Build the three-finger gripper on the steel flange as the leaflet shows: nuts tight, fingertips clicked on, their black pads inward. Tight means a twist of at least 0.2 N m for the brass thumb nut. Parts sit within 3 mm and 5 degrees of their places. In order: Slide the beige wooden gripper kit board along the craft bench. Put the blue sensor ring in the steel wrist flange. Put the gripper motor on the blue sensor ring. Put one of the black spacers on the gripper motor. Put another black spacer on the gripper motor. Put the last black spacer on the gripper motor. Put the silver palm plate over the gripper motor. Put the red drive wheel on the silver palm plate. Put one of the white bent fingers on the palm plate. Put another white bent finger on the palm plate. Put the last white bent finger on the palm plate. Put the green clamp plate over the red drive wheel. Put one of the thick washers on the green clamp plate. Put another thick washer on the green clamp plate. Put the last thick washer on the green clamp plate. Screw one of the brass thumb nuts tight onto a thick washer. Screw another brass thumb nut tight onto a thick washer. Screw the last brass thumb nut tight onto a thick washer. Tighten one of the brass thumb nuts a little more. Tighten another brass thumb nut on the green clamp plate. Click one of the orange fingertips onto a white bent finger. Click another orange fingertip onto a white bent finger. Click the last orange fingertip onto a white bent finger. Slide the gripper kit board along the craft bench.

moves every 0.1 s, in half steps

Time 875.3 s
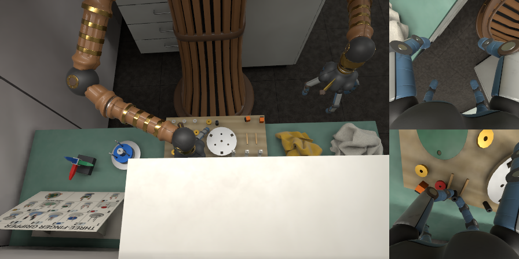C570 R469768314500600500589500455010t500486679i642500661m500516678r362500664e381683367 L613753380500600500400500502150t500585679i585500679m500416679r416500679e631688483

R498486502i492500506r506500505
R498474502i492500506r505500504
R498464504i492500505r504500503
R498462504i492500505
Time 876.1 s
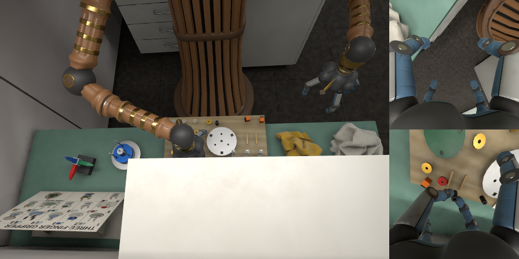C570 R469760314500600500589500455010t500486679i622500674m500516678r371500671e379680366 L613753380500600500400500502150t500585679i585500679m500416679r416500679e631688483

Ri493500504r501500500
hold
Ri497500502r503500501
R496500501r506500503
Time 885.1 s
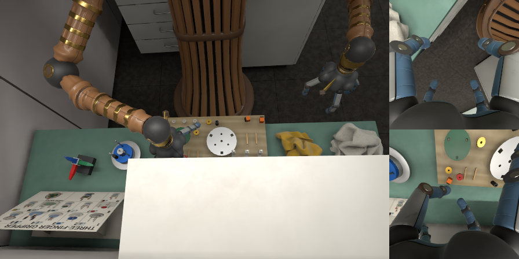C570 R456741314500600501574501433030t500475679i646500658m500525679r357500660e368674369 L613753380500600500400500502150t500585679i585500679m500416679r416500679e631688483

R593536498498510500500
R593542498498510498500
R591544497498510498500e576524473
R589544499498508500500e578518474
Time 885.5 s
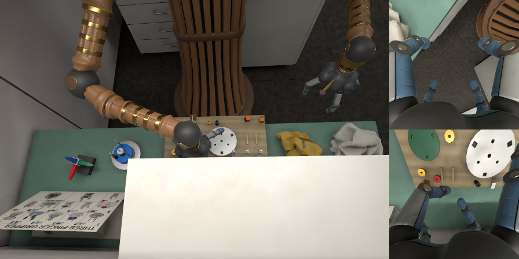C570 R477750312500600501568501427030t500475679i646500658m500525679r357500660e386679362 L613753380500600500400500502150t500585679i585500679m500416679r416500679e631688483

R587544499498508500500e579518478
R575538497498508498500e568516484
R559530499498506498500e554512491
R534516500496504498500
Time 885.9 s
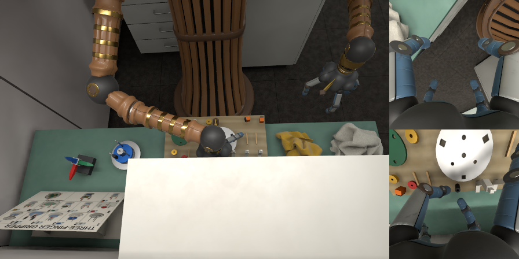C570 R495759312499600501564501423030t500475679i646500658m500525679r357500660e401682358 L613753380500600500400500502150t500585679i585500679m500416679r416500679e631688483

R512504500
hold
hold
hold
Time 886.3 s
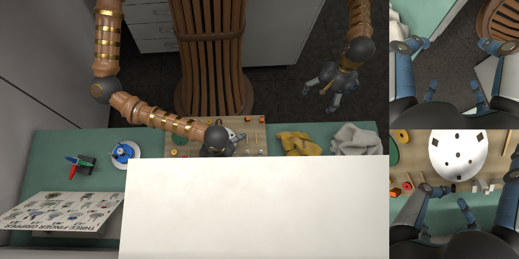C570 R496759312500600500563500422030t500475679i646500658m500525679r357500660e402683358 L613753380500600500400500502150t500585679i585500679m500416679r416500679e631688483

hold
R498510504500506500500
R495522505502512500500
R495528505500510500500
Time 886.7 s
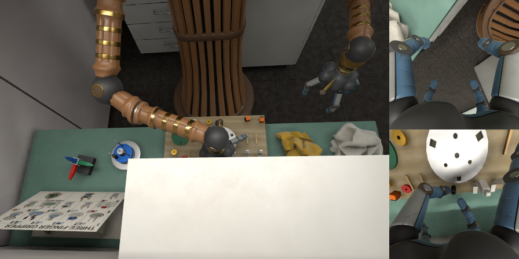C570 R496762312500600501560500420030t500475679i646500658m500525679r357500660e403685359 L613753380500600500400500502150t500585679i585500679m500416679r416500679e631688483

R496528503500506500500
R496524501
R498520502
R500512502
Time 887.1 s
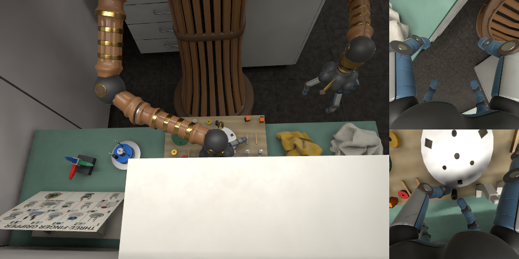C570 R496768312500600501557501418030t500475679i646500658m500525679r357500660e404687360 L613753380500600500400500502150t500585679i585500679m500416679r416500679e631688483

hold
hold
Rt500502500m500497500r497500497
Rt500504500m500495500
Rt500505500m500495500
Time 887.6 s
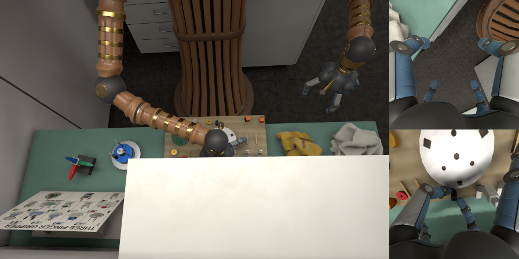C570 R496768312500600501557501418023t500478679i646500658m500522679r357500660e404687361 L613753380500600500400500502150t500585679i585500679m500416679r416500679e631688483

Rt500505500m500495500r497500497
Rt500505500m500495500
Rt500505500m500494500
Rt500505500m500494499
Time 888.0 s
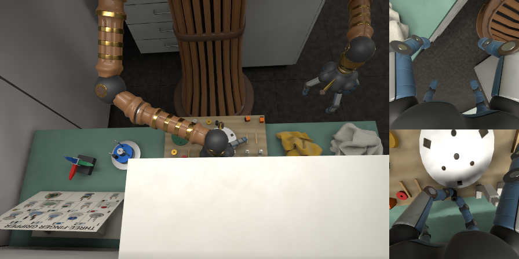C570 R496768312500600501557501418012t500484679i646500658m500516680r358500661e404687361 L613753380500600500400500502150t500585679i585500679m500416679r416500679e631688483

Rt500501500m500498499
Rt500503497m500494496r497500497
Rt500507495i496500504m500489493r501500500
R498498502t500509494i491500507m500486492r505500504
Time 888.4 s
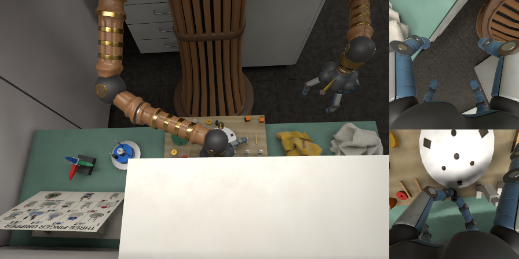C570 R496768312500600501557501418010t500485678i643500660m500515678r361500664e404687361 L613753380500600500400500502150t500585679i585500679m500416679r416500679e631688483

R498486502t500509495i491500507r506500505
R498474502t500508496i492500506r505500504
R498464502i492500506r504500503e496482487
R498462504i492500505
